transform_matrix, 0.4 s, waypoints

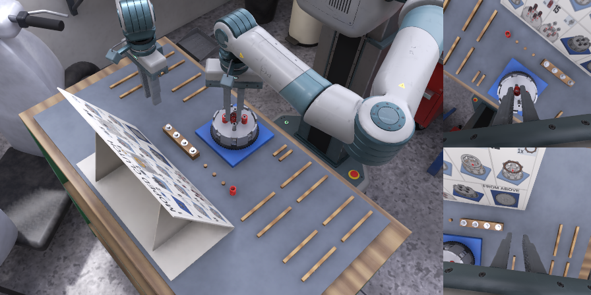R 615 -166 111, 0 0 -100, -2 -100 0, 26. L 512 47 136, 0 1 -100, 71 -71 0, 16. Camera 976 531 909, -39 -45 -81, -75 66 -1
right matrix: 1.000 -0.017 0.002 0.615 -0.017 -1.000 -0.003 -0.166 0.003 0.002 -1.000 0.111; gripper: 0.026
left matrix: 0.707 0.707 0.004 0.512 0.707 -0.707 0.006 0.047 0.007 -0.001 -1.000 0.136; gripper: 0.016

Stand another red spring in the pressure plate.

right matrix: 1.000 -0.022 -0.001 0.615 -0.022 -1.000 0.000 -0.166 -0.001 0.000 -1.000 0.111
left matrix: 0.708 0.707 -0.004 0.508 0.707 -0.708 0.001 0.045 -0.002 -0.004 -1.000 0.121; gripper: 0.010
